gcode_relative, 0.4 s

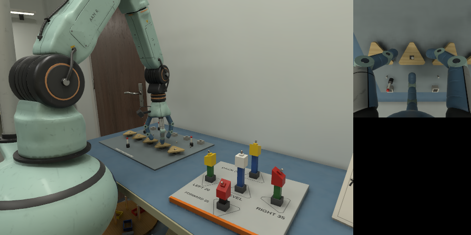R 398 111 57, 0 0 -100, 51 86 0, 62, tips 0 -39 147, 34 19 147, -34 19 146. Base. Camera -153 -591 348, 66 72 -23, 73 -68 -4

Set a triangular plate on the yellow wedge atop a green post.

G91 G1 X1.8 Y0.0 Z-4.3 A-0.1 B0.1 C0.0 S62.1
